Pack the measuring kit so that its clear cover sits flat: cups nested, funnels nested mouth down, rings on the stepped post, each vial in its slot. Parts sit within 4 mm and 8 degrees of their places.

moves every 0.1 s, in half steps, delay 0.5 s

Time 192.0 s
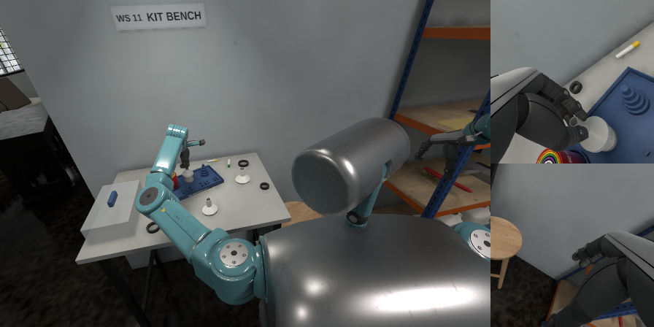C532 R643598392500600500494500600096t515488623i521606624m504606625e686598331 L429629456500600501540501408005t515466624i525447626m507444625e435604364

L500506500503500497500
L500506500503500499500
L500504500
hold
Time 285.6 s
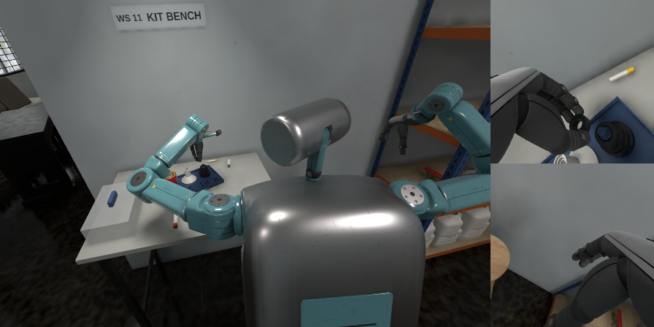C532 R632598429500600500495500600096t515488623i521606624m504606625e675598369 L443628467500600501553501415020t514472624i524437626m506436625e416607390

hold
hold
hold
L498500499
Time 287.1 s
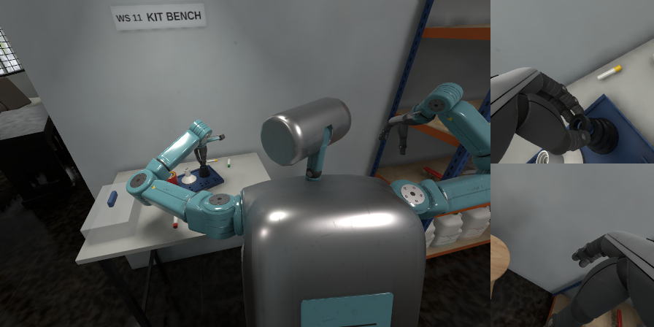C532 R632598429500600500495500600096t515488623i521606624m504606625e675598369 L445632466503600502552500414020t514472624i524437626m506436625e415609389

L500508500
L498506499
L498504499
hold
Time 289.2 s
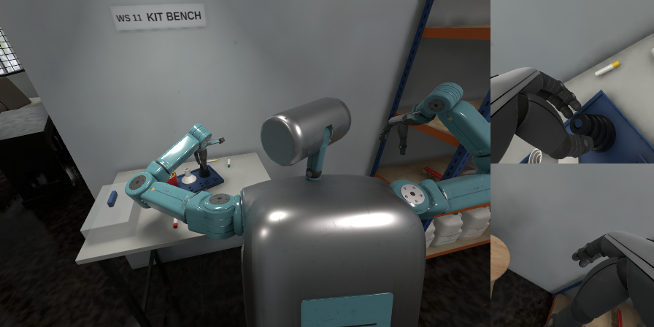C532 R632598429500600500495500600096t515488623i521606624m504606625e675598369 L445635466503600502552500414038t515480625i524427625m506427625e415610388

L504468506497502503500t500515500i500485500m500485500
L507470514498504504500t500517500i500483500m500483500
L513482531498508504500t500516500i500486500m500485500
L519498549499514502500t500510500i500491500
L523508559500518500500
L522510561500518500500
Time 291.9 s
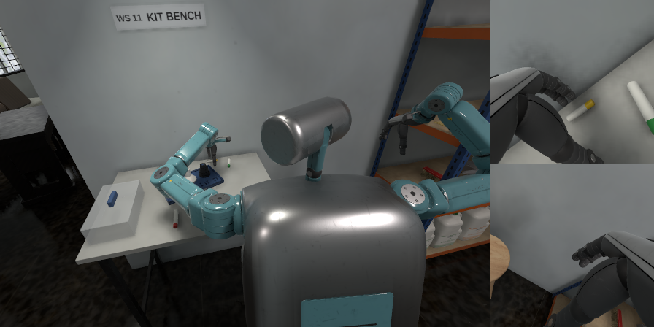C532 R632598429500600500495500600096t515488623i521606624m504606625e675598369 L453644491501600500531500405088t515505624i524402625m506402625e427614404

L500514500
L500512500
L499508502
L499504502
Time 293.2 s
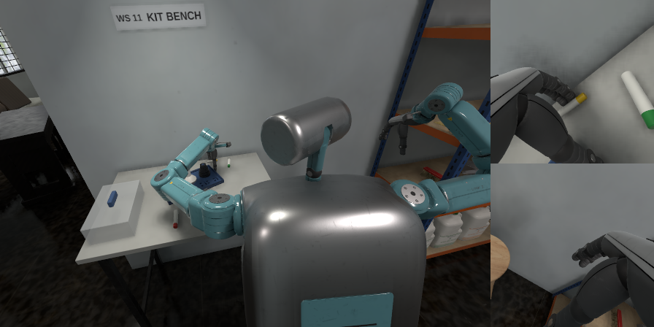C532 R632598429500600500495500600096t515488623i521606624m504606625e675598369 L453650491501600500531500405087t515504625i524403625m506402625e427617403

Lt500495500
Lt500495500i500504500m500505500
Lt500495500i500505500m500505500
Lt500495500i500505500m500505500
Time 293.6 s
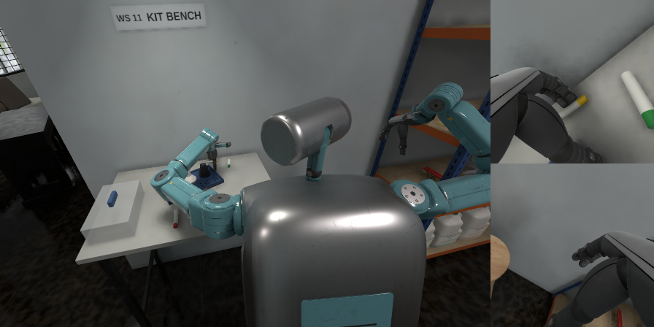C532 R632598429500600500495500600096t515488623i521606624m504606625e675598369 L453650491501600500531500405078t515500625i524408625m506405625e427617403

Lt500495500i500504500m500505500
Lt500495500i500503500m500505500
Lt500495500i500504500m500505500
Lt500496500i500505500m500505500
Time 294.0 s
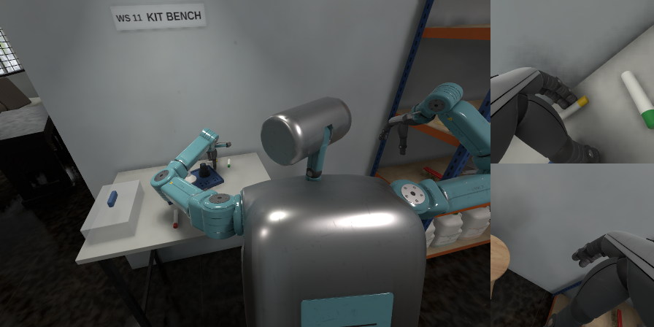C532 R632598429500600500495500600096t515488623i521606624m504606625e675598369 L452650491501600500531500405066t515493625i524413625m506410625e427617403

Lt500496500i500505500m500505500
Lt500496499i500504500m500505500
Lt500495499i500504500m500504500
Lt500496500i500504500m500504500
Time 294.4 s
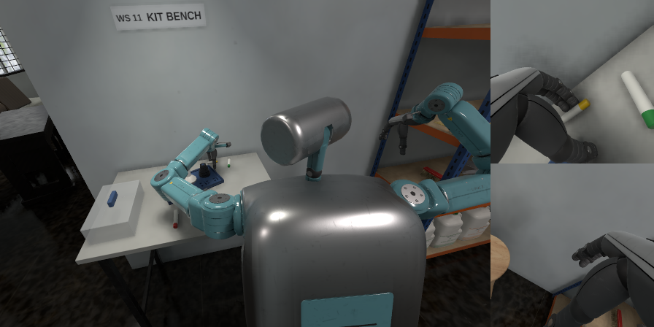C532 R632598429500600500495500600096t515488623i521606624m504606625e675598369 L452650491501600500531500405055t515487625i524418625m506416625e427617403

Lt500496500i500504500m500504500
Lt500496500i500504500m500504500
Lt500496500i500504500m500504500
Lt500496500i500504500m500504500
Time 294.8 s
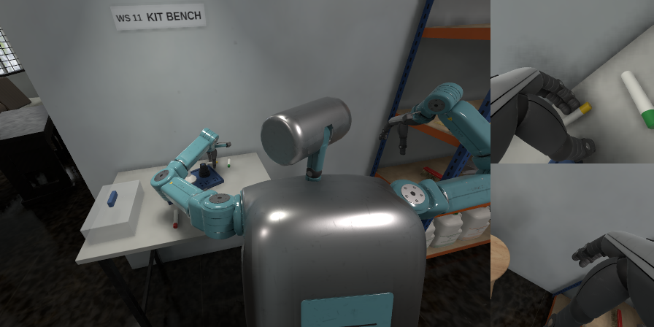C532 R632598429500600500495500600096t515488623i521606624m504606625e675598369 L452650491501600500531500405044t515482624i524424625m506421625e427617403

Lt500496500
Lt500496499i500503499m500503499
Lt500496499i500503500m500503500
Lt500496499i500503500m500503500
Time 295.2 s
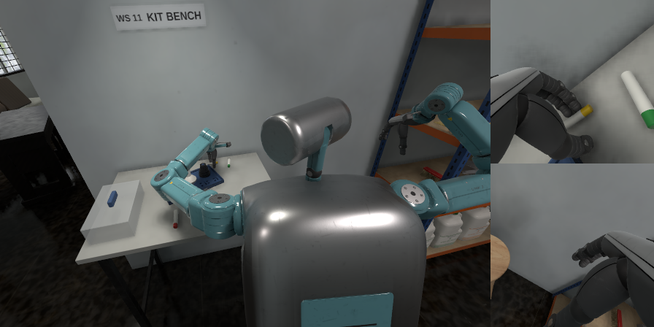C532 R632598429500600500495500600096t515488623i521606624m504606625e675598369 L452650491501600500531500405035t515478624i524429625m506426625e427617403

Lt500497500i500503500m500503500
Lt500499500
Lt500497500i500503500m500502500
L498500499t500497500i500503500m500503500
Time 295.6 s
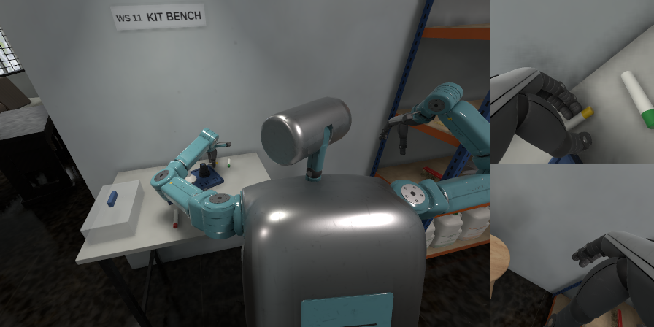C532 R632598429500600500495500600096t515488623i521606624m504606625e675598369 L453650491501600500531500405027t515473623i524433625m506430624e427617403

Lt500496500
Lt500497500i500503500m500503500
Lt500497499i500503499m500503499
Lt500497499i500503499
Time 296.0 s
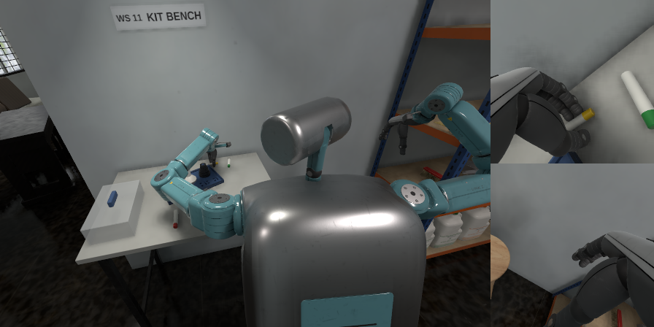C532 R632598429500600500495500600096t515488623i521606624m504606625e675598369 L453650491501600500531500405021t515471623i524436625m506433624e427617403

Lm500502500
hold
Lt499501502i500501502m501501502
Li500501501m501502501
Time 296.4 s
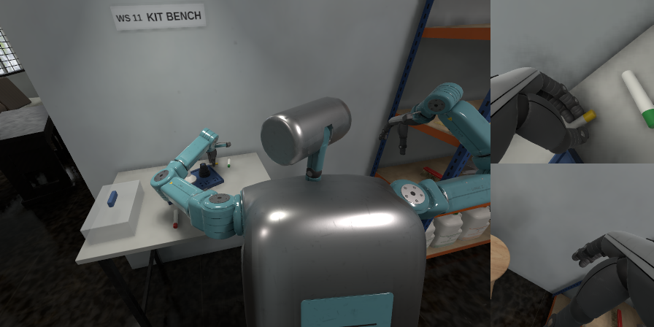C532 R632598429500600500495500600096t515488623i521606624m504606625e675598369 L452650491501600500531500405013t516466623i524439625m506437624e427617403

Lt500500502i500503501m500504501
Lt500496500i500505500m500505500
Lt500499500i500505500m499500500
Lt500497499i500501499m500501499
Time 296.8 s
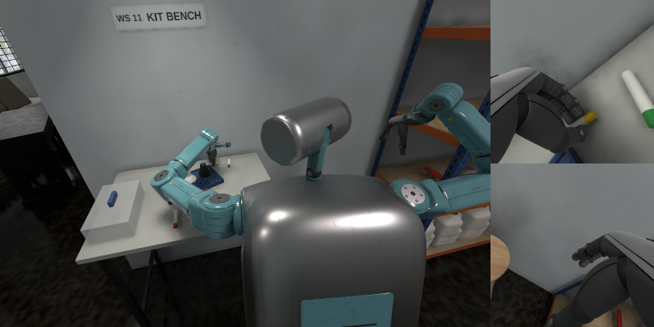C532 R632598429500600500495500600096t515488623i521606624m504606625e675598369 L452650491501600500531500405010t515465623i524441625m506439625e427617403

Lt501493498i499502498m500503498
L500496500t501490497i499503498m500505498
L502488501i499504499
L502482501
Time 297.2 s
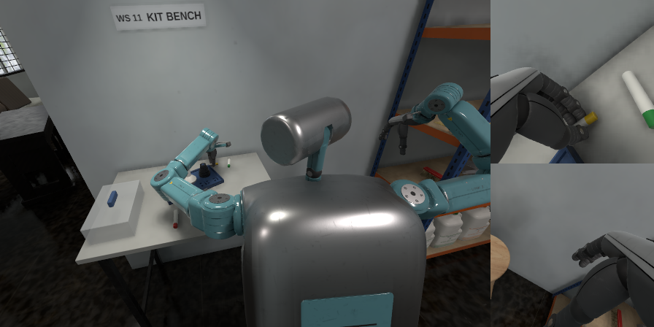C532 R632598429500600500495500600096t515488623i521606624m504606625e675598369 L452650491501600500531500405008t515466625i524444626m506441626e427617403

L501480498
L500480500
L500480500
L502478496
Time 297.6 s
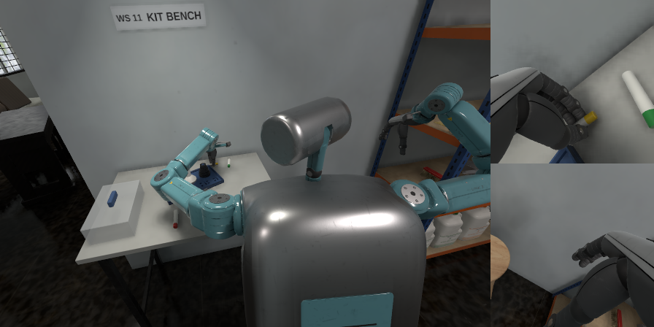C532 R632598429500600500495500600096t515488623i521606624m504606625e675598369 L452649491501600500531500405007t515464624i524443625m506442625e427616404

L506476492502498501500e494484498
L511478479504494502500
L518484466506488502500
L527490451507484503500
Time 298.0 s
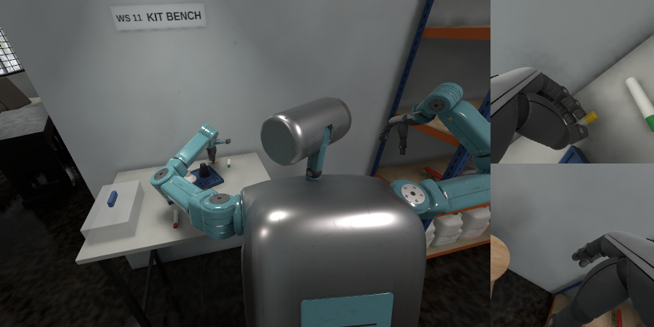C532 R632598429500600500495500600096t515488623i521606624m504606625e675598369 L452644491501600500531500405007t515464624i524443626m506442625e427615404

L533494440509480504500
L531498435508480506500
L525500435508480506500
L514500434507480505500
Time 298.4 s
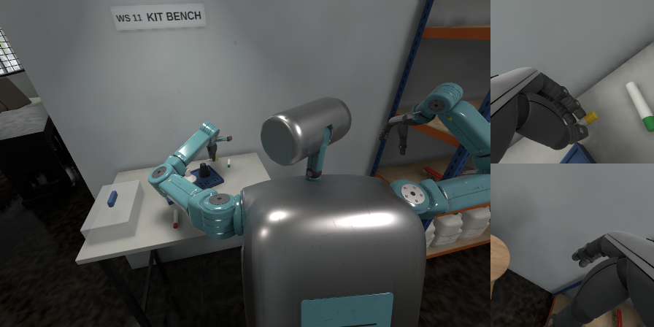C532 R632598429500600500495500600096t515488623i521606624m504606625e675598369 L455640487500600503535503407007t515464624i524443626m506442625e426613403

L503500436507482503500
L490500442507484503500
L482504445505486504500e478496474
L478504448505486504500
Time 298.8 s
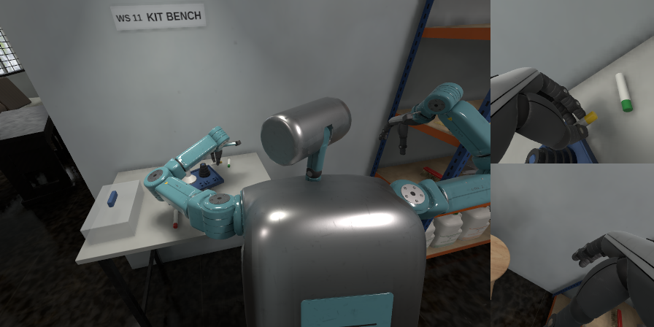C532 R632598429500600500495500600096t515488623i521606624m504606625e675598369 L461639473495599510548511413007t515464624i524443626m506442625e423614399

L481506453503488503500
L487512464501490503500
L492518477501494503500
L496520490
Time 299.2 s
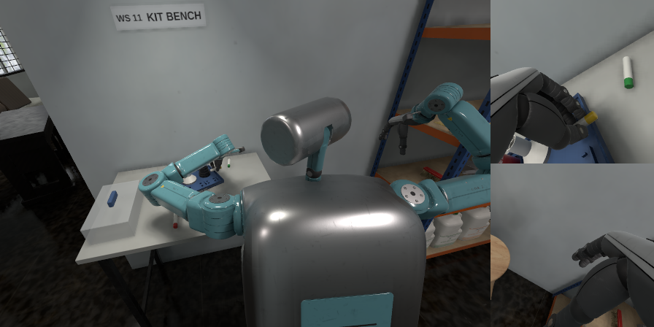C532 R632598429500600500495500600096t515488623i521606624m504606625e675598369 L459639461491598515558518420007t515464624i524443626m506442625e419615394

L499518497
hold
hold
L500500500
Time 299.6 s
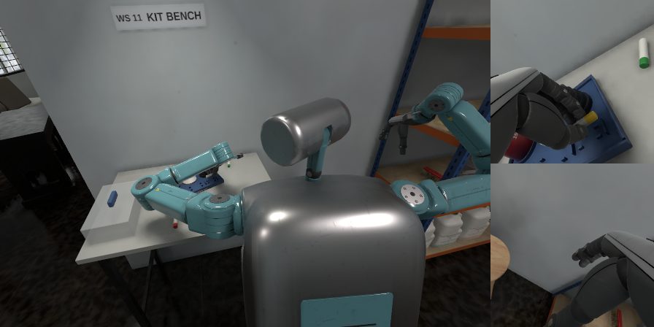C532 R632598429500600500495500600096t515488623i521606624m504606625e675598369 L456642453488598517563521425007t515464624i524443626m506442625e416615390

hold
hold
L497502501501502498500
L496502500502504496500
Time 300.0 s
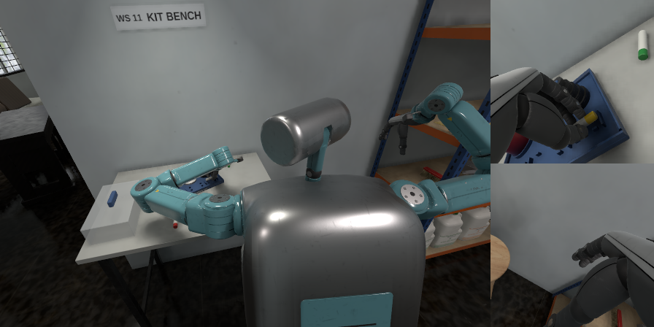C532 R632598429500600500495500600096t515488623i521606624m504606625e675598369 L456644452488598517563521425007t515464624i524443626m506442625e416616389

L494502500503504497500
L494502500503506499500
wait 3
L500502500
L500502500501500498500
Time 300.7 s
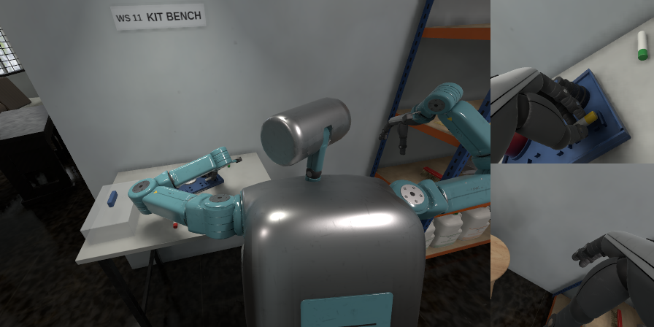C532 R632598429500600500495500600096t515488623i521606624m504606625e675598369 L455644453490598519561521424007t515464624i524443626m506442625e414616386

L499504502
L500506500
L500508500
L502506501
L502506501
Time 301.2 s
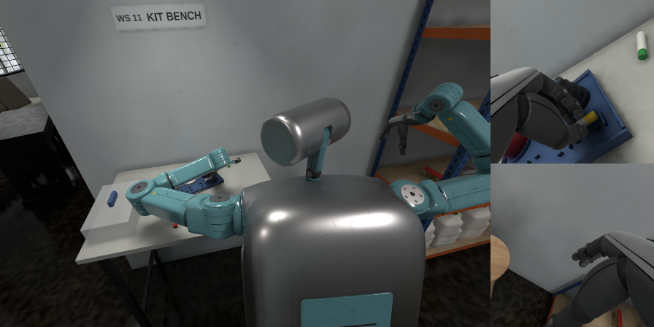C532 R632598429500600500495500600096t515488623i521606624m504606625e675598369 L455645453490598519560521423007t515464624i524443626m506442625e414616385

L501508498
hold
hold
hold
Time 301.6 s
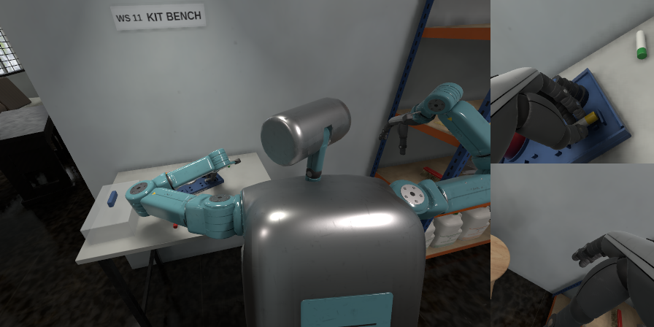C532 R632598429500600500495500600096t515488623i521606624m504606625e675598369 L455646453491598519560521423007t515464624i524443626m506442625e414616385

L500502500
L500500500
L502500501
hold
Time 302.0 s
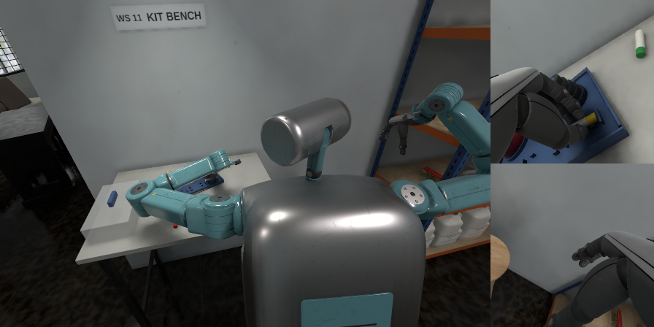C532 R632598429500600500495500600096t515488623i521606624m504606625e675598369 L455646453491598520560521423006t515464624i524444626m506442625e414617385

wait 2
L498500499502502496500
L498502499505502493500
L496502498506500492500
L496502498506500492500
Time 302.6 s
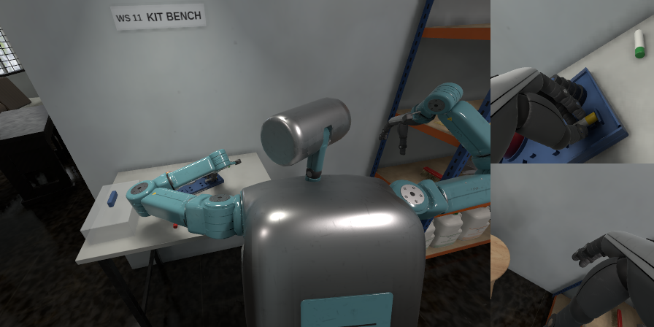C532 R632598429500600500495500600096t515488623i521606624m504606625e675598369 L455646453491598519560521423006t515464624i524444626m506442625e414617385

hold
hold
hold
Lt500496499i500502499m500502499
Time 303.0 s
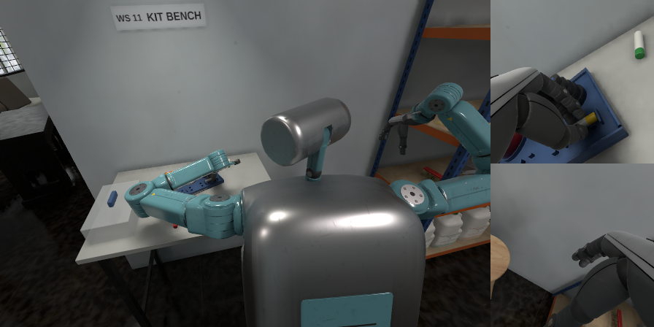C532 R632598429500600500495500600096t515488623i521606624m504606625e675598369 L455646453494597521560521423006t515464624i524444626m506442625e413616383

Lt499500500i500501500m500501500
Lt500501500i500499500m500499500
Lt500502500i500498500m500498500
Lt500502500i500497500m500497500
Lt500503500i500497500m500497500
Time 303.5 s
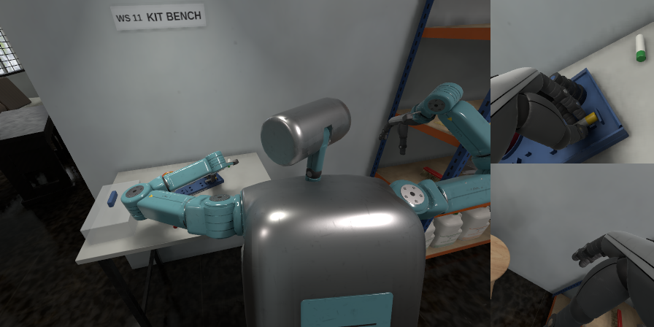C532 R632598429500600500495500600096t515488623i521606624m504606625e675598369 L455647453497597523561520423006t515464624i524444626m506442625e412616381

Lt500504500i500497500
Lt500505500
hold
Li500499500
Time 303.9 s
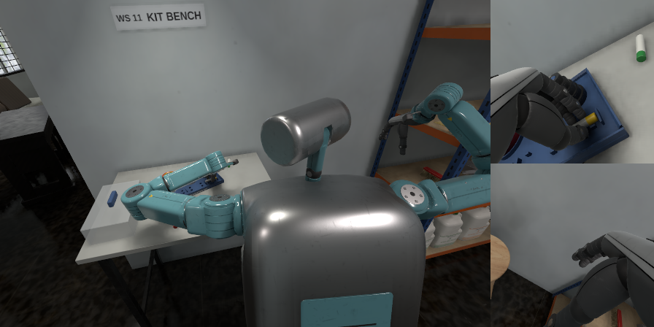C532 R632598429500600500495500600096t515488623i521606624m504606625e675598369 L455646453497597523561520424010t515466624i524442626m506440625e412616381

Lt500503500
hold
hold
hold
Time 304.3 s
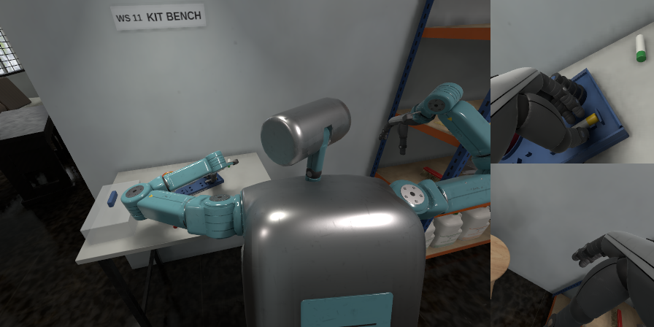C532 R632598429500600500495500600096t515488623i521606624m504606625e675598369 L455646453497597523561520424016t515469624i524439626m506437625e412616381

L501492498
L502482496t500501501
L503466497500498500500t500499501i500498500
L506458500500496500500t500498500i500499500m500499500
L516460513498486499500e524486547
L529468525494476498500
L539478536492470499500e554466589
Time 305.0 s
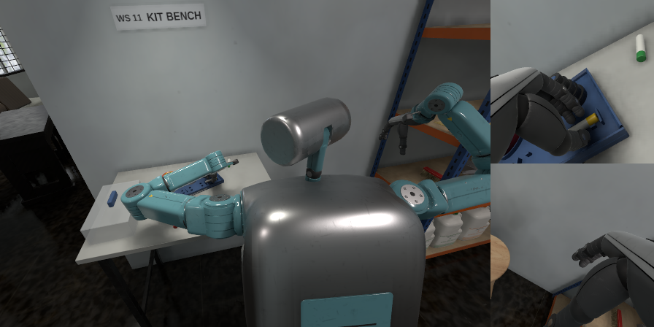C532 R632598429500600500495500600096t515488623i521606624m504606625e675598369 L455645452497597523561520423019t515472624i524438626m506437625e412616381

L544492544490466498500e557432587
L540494549491462496500e562418575
L533494551493462497500t500503500i500497500m500497500e567428563
L528496553493462497500t500507500i500493500m500493500e568448554
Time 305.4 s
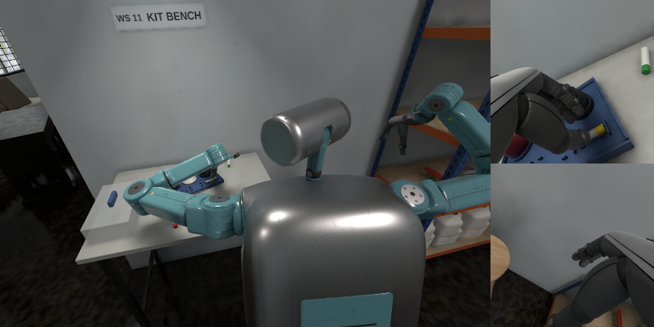C532 R632598429500600500494500600096t515488623i521606624m504606625e675597368 L457637454496597522567519428018t515470624i524437626m506437625e417613391

L525500554493464495500e571462549
L522504557494464493500e572470545
L518502562494464493500e576470540
L510502565494464493500e582472536
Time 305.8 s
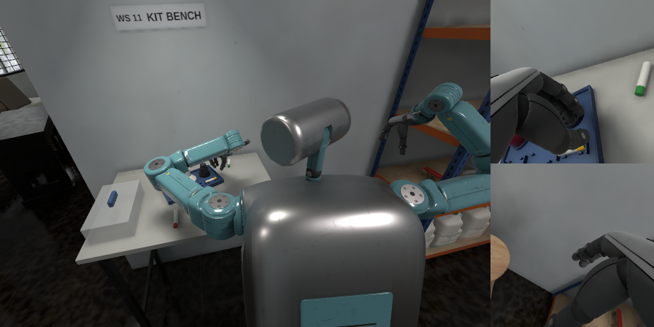C532 R632598429500600500495500600096t515488623i521606624m504606625e675598369 L466635463493599514584513447018t515470624i524437626m506436625e430599407

L505502565496464494500e588478532
L503508562496466494500e592492529
L503518555498472495500
L503530540500480496500
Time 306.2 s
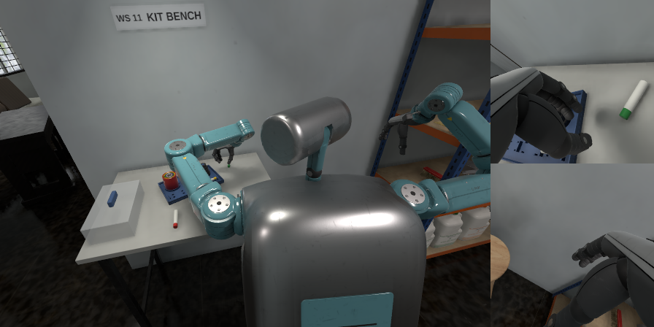C532 R632598429500600500495500600096t515488623i521606624m504606625e675598369 L471635475494600506595507471031t515477624i524430626m507430625e446591417

L500536520501490498500
L499536508500496500500e514516504
L498528504
L499516502
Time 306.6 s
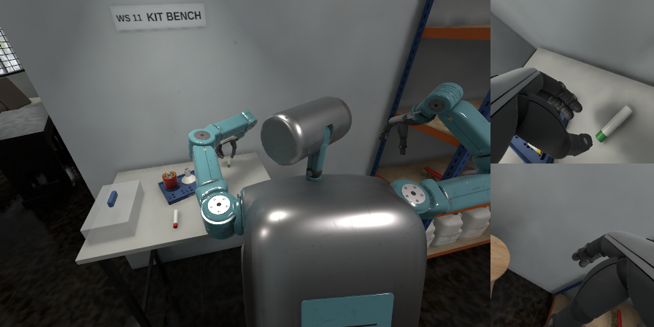C532 R632598429500600500495500600096t515488623i521606624m504606625e675598369 L473637488498600501600502496032t515477624i524430626m507430625e466590424

hold
hold
hold
L503506499
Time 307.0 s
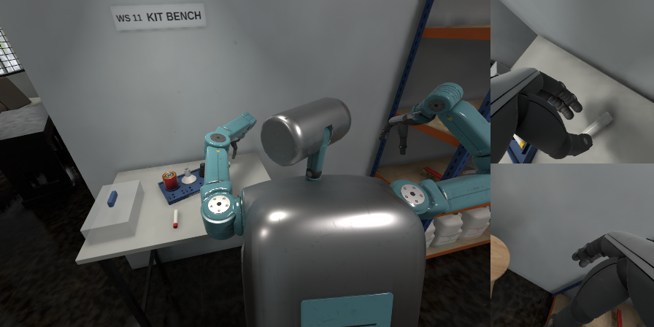C532 R632598429500600500495500600096t515488623i521606624m504606625e675598369 L473644492499600500600501504032t515477624i524430626m507430625e471594426

L503510499
L502516501
L500518500
L500516500
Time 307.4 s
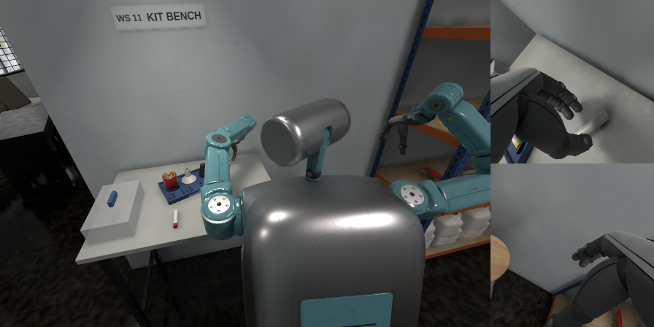C532 R632598429500600500495500600096t515488623i521606624m504606625e675598369 L473645492499600500600501504032t515477624i524430626m507430625e471594426

L499512502
hold
L500502500
hold
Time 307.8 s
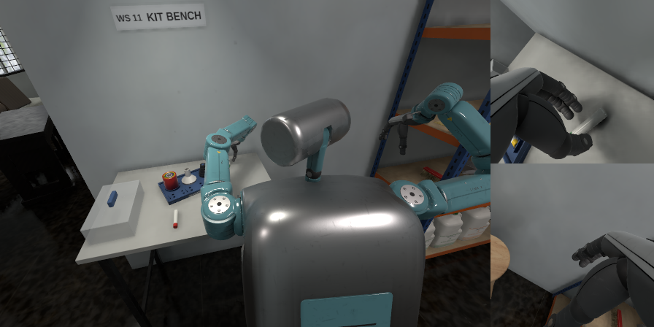C532 R632598429500600500495500600096t515488623i521606624m504606625e675598369 L473647492499600500600501504032t515477624i524430626m507430625e471596426

hold
Lt500497500i500504500m500503500
Lt500495500i500506500m500505500
Li500506500m500505500
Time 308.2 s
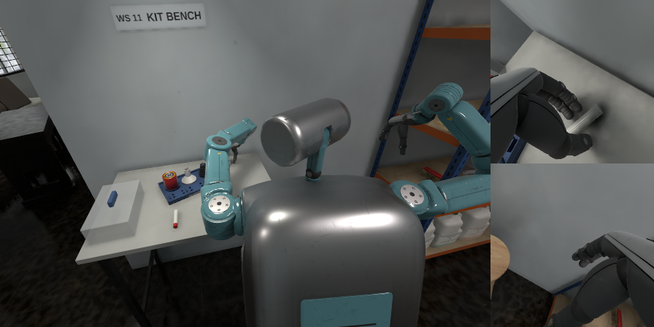C532 R632598429500600500495500600096t515488623i521606624m504606625e675598369 L473649492499600500600501504032t515477624i524430626m507430625e471597426

Lt500496500i500506500m500505500
Lt500497500i500506500m500505500
Lt500497500i500506500m500505500
Lt500496501i500506500m500506500
Lt500496500i500506500m500506500
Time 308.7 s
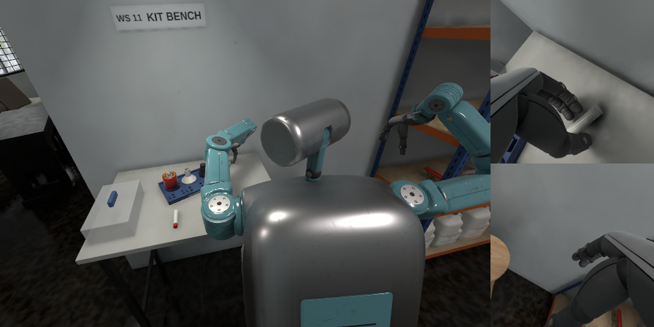C532 R632598429500600500495500600096t515488623i521606624m504606625e675598369 L473649492499600500600501504025t515474624i524434626m506433625e471597426

Lt500495500i500507500m500506500
Lt500500499i499501499m500506499
Lt500494498i499504498m500502498
Lt501489497i498504498m499502498
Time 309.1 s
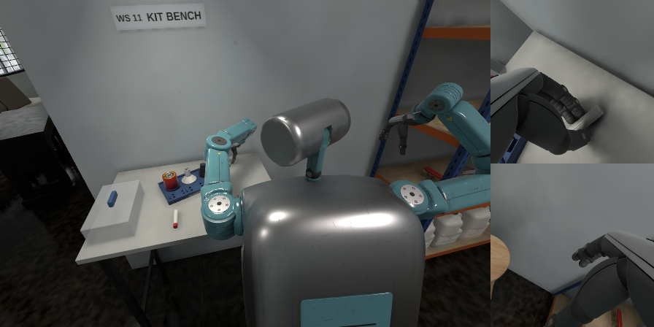C532 R632598429500600500495500600096t515488623i521606624m504606625e675598369 L473649492499600500600501504014t515470624i524441626m506439626e471597426

Lt501488497
hold
Li499505498m500503499
Lt501491498
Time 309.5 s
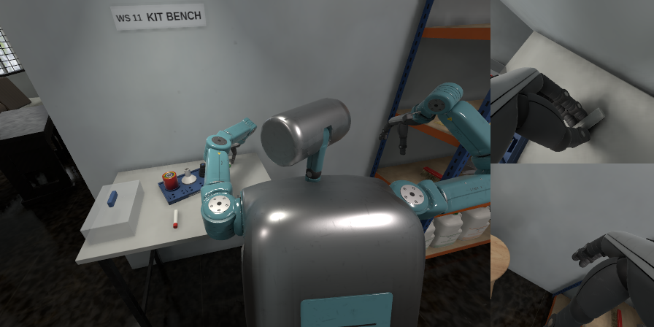C532 R632598429500600500495500600096t515488623i521606624m504606625e675598369 L473649492499600500600501504010t515470625i524445626m507445626e471597426

hold
L500500500
L500494500
L499488502
